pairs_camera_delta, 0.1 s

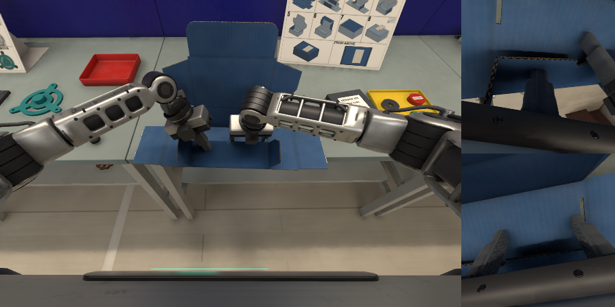R 54 -49 614, 0 24 97, 100 -1 1, 85. L -69 -22 575, 41 58 70, 91 -21 -35, 0. Base. Head 0 57. Camera 507, 0 -54 -84

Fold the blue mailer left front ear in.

R: position x=+1 y=+12 z=+9 rotation rx=-1.7 ry=-0.3 rz=-0.4 grip=+1 | L: position x=+0 y=+7 z=+11 rotation rx=-0.3 ry=-0.2 rz=+0.0 grip=+1 | base forward=+0 left=+0 turn_left=+0.0
